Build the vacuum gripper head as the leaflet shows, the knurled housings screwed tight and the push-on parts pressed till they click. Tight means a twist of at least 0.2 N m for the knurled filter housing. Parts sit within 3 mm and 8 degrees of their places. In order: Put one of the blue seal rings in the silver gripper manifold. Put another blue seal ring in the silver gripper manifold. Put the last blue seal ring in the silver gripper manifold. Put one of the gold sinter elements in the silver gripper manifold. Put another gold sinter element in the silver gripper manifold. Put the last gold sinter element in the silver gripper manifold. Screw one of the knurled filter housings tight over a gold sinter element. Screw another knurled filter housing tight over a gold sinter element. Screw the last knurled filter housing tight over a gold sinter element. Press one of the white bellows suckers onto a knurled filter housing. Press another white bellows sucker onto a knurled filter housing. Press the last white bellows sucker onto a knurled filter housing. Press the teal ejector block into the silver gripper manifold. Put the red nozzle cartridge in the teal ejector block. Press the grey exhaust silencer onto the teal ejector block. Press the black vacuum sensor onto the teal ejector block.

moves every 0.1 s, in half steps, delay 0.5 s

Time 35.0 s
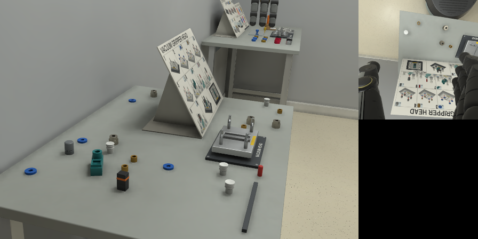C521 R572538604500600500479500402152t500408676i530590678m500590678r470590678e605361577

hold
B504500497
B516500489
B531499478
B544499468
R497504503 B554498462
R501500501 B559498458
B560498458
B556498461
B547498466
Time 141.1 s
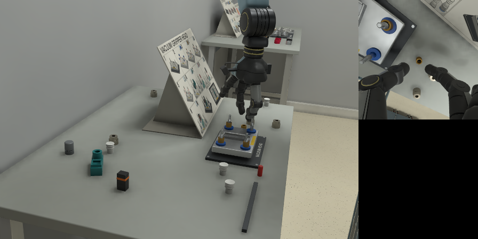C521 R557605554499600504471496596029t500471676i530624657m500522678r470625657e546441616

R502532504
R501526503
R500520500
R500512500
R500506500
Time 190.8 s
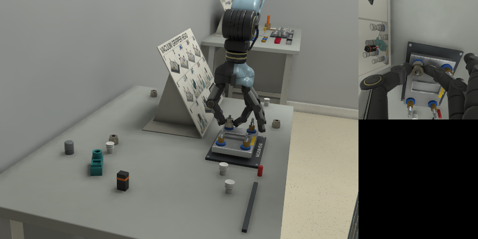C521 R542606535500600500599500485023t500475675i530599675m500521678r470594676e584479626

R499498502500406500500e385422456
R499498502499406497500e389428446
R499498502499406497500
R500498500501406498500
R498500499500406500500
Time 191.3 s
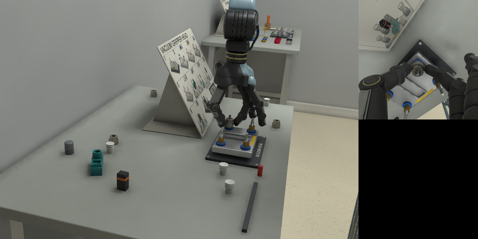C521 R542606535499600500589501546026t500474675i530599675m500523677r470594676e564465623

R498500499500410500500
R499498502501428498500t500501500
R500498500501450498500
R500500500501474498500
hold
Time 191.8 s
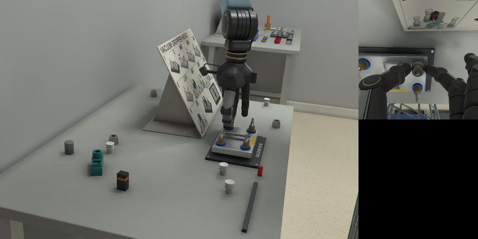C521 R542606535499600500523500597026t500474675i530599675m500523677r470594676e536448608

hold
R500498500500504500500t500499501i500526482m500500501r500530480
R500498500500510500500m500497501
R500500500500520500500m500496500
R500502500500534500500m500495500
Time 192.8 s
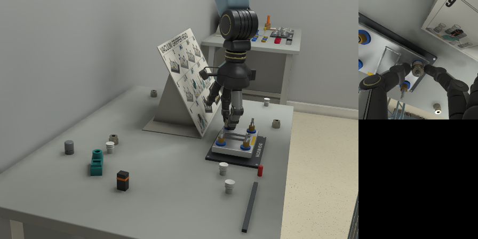C521 R541606535500600501485499599026t500473676i530623658m500522678r470623658e521440594

R502498497499604502500i500495504r500492506e630580564
R502498497499604502500i500497502r500492506
R502498497499604502500i500497502r500492505
R501498496499606502500r500492505e633590528
R501498496499598502500r500492505
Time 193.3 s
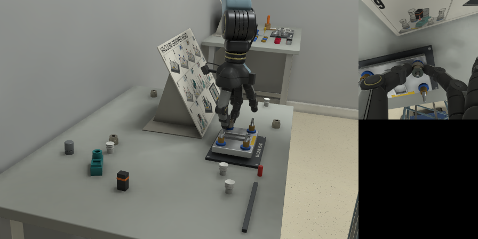C521 R542606535500600501561499579019t500477675i530613666m500519677r470618662e543452613

R499498497501562503500i500501499r500492505
R499498497502524501500r500491504
hold
Rr500495502
R499498497t500519493i500504498m500471487r500499501
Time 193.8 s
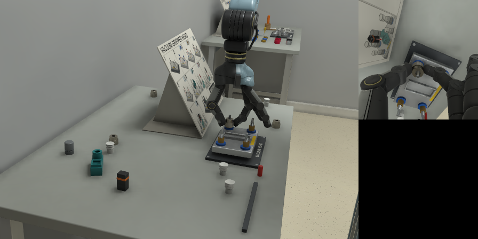C521 R542606535500600500600500497019t500477675i530606671m500519677r470606670e575473625

R499500497499492502500t500507498i500502499m500490497r500501500
R499500497500484500500t500499500i500501500m500500501r500502499e488492500
R499500497500476500500m500501500
R499498497500468500500
R498498499500444500500t500500499i500498502m500500499
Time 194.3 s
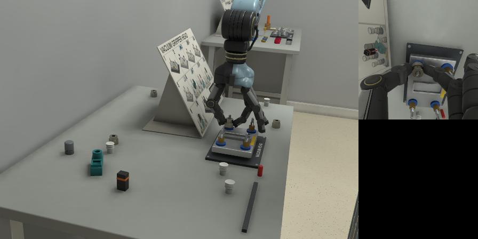C521 R542606535500600500598500478019t500477675i530603673m500519677r470596676e585480626

R500500500500420500500t500499499i500501500m500501499r500504498
R499500502500408500500i500502499
R499500502500406500500t500499500i500503498r500503499e392426467
R499498502498406499500
R500498500499406497500t500500501
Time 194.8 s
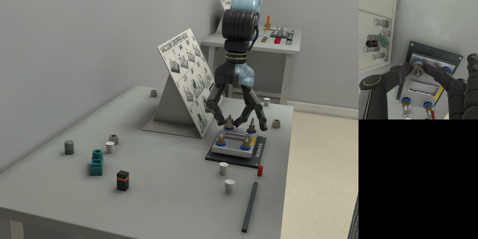C521 R542606535500600500600500499024t500474675i530604673m500522678r470597675e580477626

R499498502501406498500t500501500i500503498r500501499
R498500499500406500500t500501500i500507496m500501500r500505497
R500498500498408499500i500509494r500508495e405444426
R499498502501412498500r500507496
R499500502501428498500t500499501i500509493m500501501r500511493
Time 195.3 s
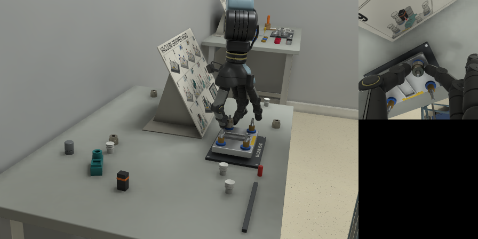C521 R542606535499600500568500573026t500473675i530604673m500523677r470601673e553458619

R500500500501448498500i500507495r500509494
R502498501500474500500
R502498501498492499500
Ri500503498r500502498
Ri500504496r500505496
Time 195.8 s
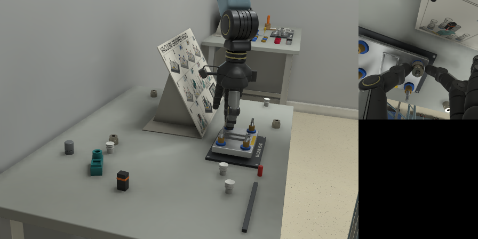C521 R541606535499600500492500600027t500474675i530613667m500524677r470609669e527443601

Rt500502500i500506495m500498500r500508494
R501500498500504500500t500505500m500495500
R501500498500510500500t500505500m500495500
R500500500500520500500t500500499m500495500
R502500501500532500500t500505498m500492497r500499501
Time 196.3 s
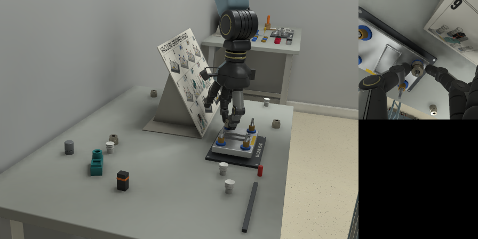C521 R542606535500600499475500597029t500473676i530619662m500525678r470617663e520439594

R502502501500560500500t500515494i500498502m500477490r500496503e562532562
R503502499500588500500t500525490i500494505m500465482r500493506
R503500499500602500500t500526489i500491507m500462480r500493506
R503500499500604500500i500491507r500492506
R503500499500606500500i500494504r500492506e628576575
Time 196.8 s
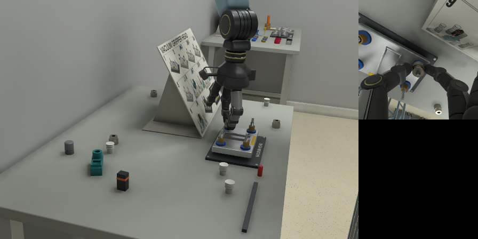C521 R541606535500600500485500599024t500475676i530623659m500522679r470625657e522440595

R503500499501606503500i500497502r500492506
R504500498501604503500r500492505
R502498497499602502500
R502498497500594500500e618582525
R502500497500582500500i500502498r500495503
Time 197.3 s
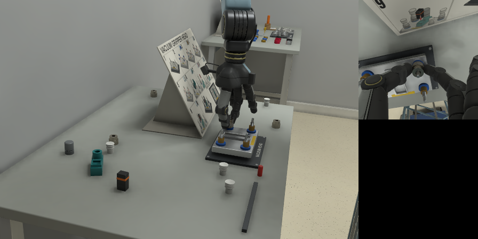C521 R542606535501600500561500579020t500477675i530610669m500520677r470615665e543452613

R501500496499566502500r500494503e564548504
R499498497501538503500
R499498497502514501500
R499498497500502500500r500496502
hold
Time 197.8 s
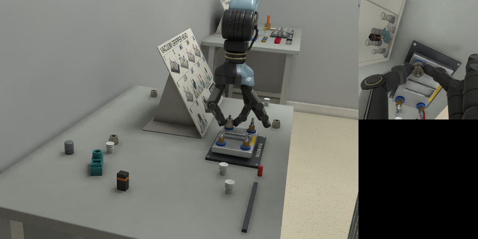C521 R542606535501600500600499502020t500477675i530606672m500520677r470605671e575473625

hold
R499500497500492500500t500517494i500504498m500474489
R499502497500484500500t500504499i500501499m500494498r500501499
R499500497500476500500t500499500i500499500m500501500r500502499
R501498498499468502500i500499501
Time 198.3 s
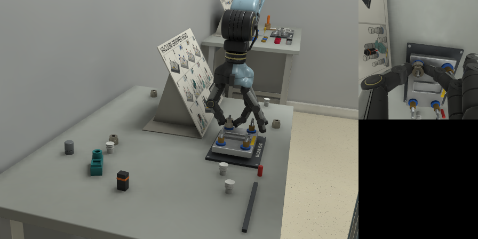C521 R542606535500600500598500478020t500477675i530602674m500520677r470598675e584479626

R501498498500444500500t500499500
R500498500500420500500t500499500m500500499
R500500500500408500500t500498500i500503498m500503500r500505498
R499500502500406500500i500504498e390424463
R499498502500406500500r500503498
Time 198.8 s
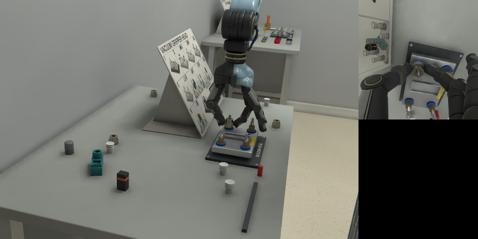C521 R542606535500600500600500490023t500476676i530602674m500522678r470598675e580476626

R499498502499406497500t500500499i500510493r500510493
R497498501499406497500t500501500i500512491r500512492e394434435
R497500501500406500500t500500501i500510492r500515489
R500500500500406500500t500500501i500506495r500512491
R500500500501410498500i500512490r500509493
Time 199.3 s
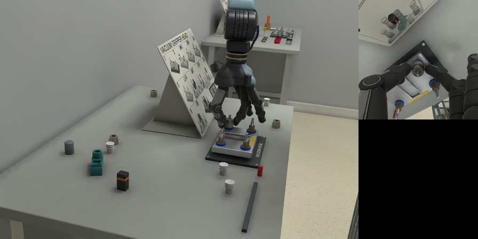C521 R542606535499600500580501560028t500473676i530606672m500524678r470603673e556460620

R498498499501428498500
R500498500499450497500r500503498
R502500501498474499500
Rr500501499
R500500500i500505496
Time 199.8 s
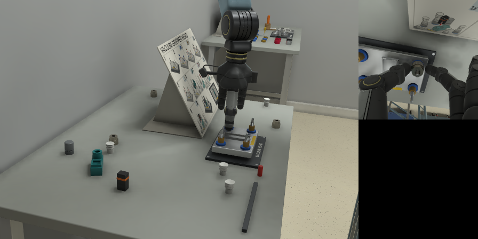C521 R542606535499600500506500600028t500473676i530611668m500525678r470620661e530445603

hold
Rt500503499m500499500
R500500500500504500500t500506499m500496500
R500500500500508500500
R500500500500518500500t500500499m500496500
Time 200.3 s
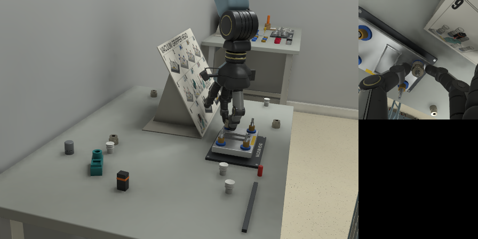C521 R542606535500600500475500597028t500473676i530620661m500525678r470623659e519439592

R500500500500534500500t500505498i500499500m500494498r500502498
R500500500500562500500t500515495i500496503m500479492r500499501
R503500499500588500500t500524490i500493506m500466483r500495504
R503500499500602500500t500526489i500492506m500463481r500492506
R503500499500604500500i500492506m500462481r500491507e619568588
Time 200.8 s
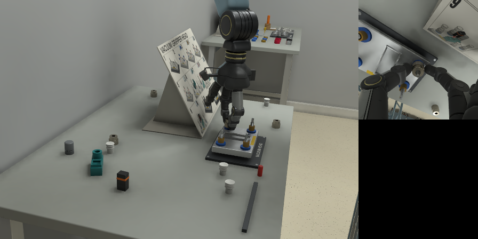C521 R542606535500600500479500598024t500475676i530624657m500522678r470622659e519439593

R503500499500604500500i500492506m500463481r500492506
R503500499499604502500i500492505r500492505
R503500499501604503500i500492505r500494504
R504500498502602501500i500492505r500494503
R502500497500602500500i500492505r500494504e630592528
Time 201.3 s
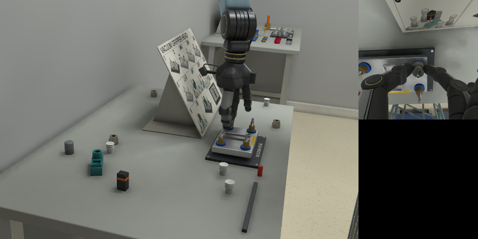C521 R542606535500600500546500589019t500478675i530616664m500520677r470616664e535447608

R502500497499596502500i500492504
R501498498501562503500i500493504r500495502
R501500498502524501500i500494503r500499500
R499500497r500499500
Rr500497501
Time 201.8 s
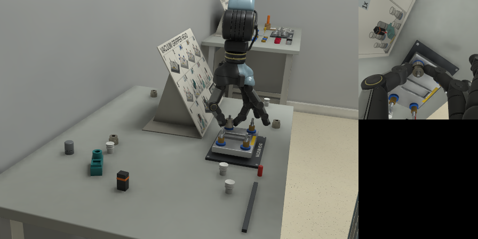C521 R542606535500600500597500524019t500478675i530606670m500520677r470606671e567467623

Rt500519493m500471487r500497501
R501500498499492502500t500507498i500501500m500490497r500499500
R501500498500484500500t500499500m500500501r500503499
R501500498500476500500m500501500
R499500497500468500500
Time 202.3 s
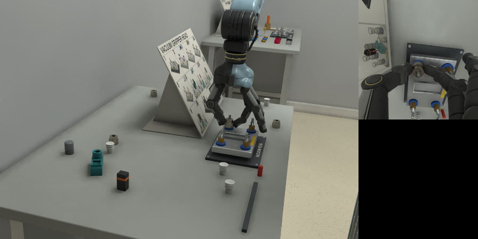C521 R542606535500600500597500478019t500478675i530595676m500520677r470600674e584479626

R501500498500444500500t500500499m500500499
R500498500500420500500t500499499m500501499e406430486
R500498500500408500500
R500500500498406499500m500501500
R500500500498406499500e389426453
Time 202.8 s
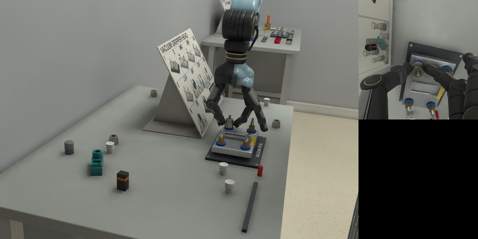C521 R542606535500600500600500490024t500475676i530596676m500522678r470601674e580477626

R499498502501406498500
R497498501501406498500
R498500499501406498500i500505497r500504498e396440429
R498500499498406499500t500501500
R500498500498410499500i500508495m500501500r500507496
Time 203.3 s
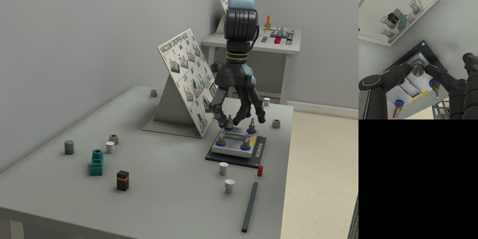C521 R542606535499600500580501560026t500474675i530596676m500523677r470601674e557461620

R499498502500428500500t500500501i500508495r500507495
R500500500501450498500
R500500500501474498500r500503498
Ri500508495r500507496
Rt500499500i500511493r500510493
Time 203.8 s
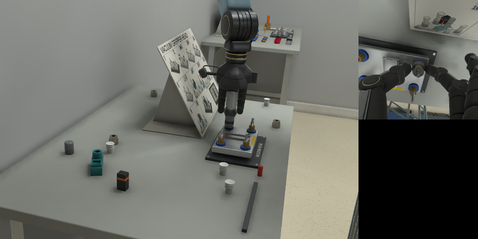C521 R542606535499600500506500600026t500474675i530600674m500524677r470604672e530445603

Ri500512492m500501501r500510492
Rt500501500i500511491m500500501r500509492
R500500500500504500500t500505500i500507494m500496500
R500500500500508500500m500495500
R502500501500518500500t500501500m500495500
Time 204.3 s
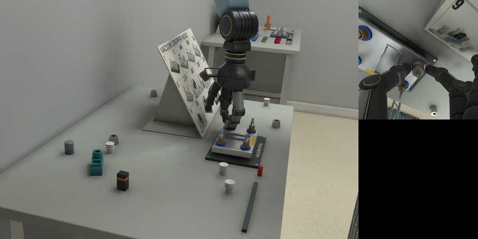C521 R542606535500600500475500597027t500474676i530611667m500524677r470614666e519439592

R502500501500534500500t500501500m500499500
R502500501500562500500t500510496i500501499m500485494r500497503
R502500501500588500500t500521492i500497502m500471487r500493506
R502500501499602502500t500527488i500493505m500462480r500493506e610560591
R502500501499604502500i500492506r500492506e624568591
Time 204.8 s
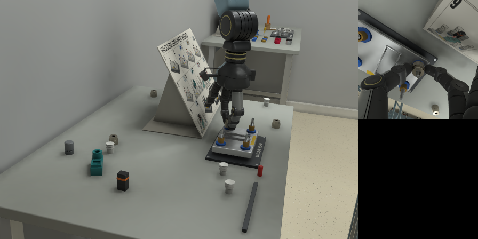C521 R542606535500600500479500598024t500475676i530622660m500522678r470624657e519439592

R502500501500604500500t500526488i500495504m500463480r500492506
R501500498500604500500i500498501m500463481r500492506
R501498498501604503500r500492505e632586554
R503498499501602503500r500492505
R501500498499602502500i500502498r500492505
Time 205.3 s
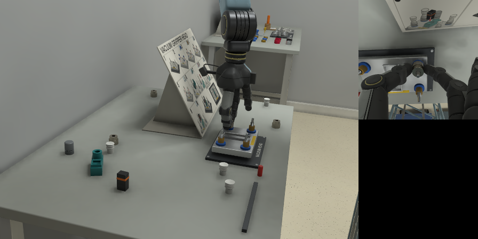C521 R542606535500600500546500589020t500477675i530613667m500520677r470618662e535448608

R501500498500596500500r500492505e623588517
R501498498502562501500r500493504
R501498498501524503500
hold
hold
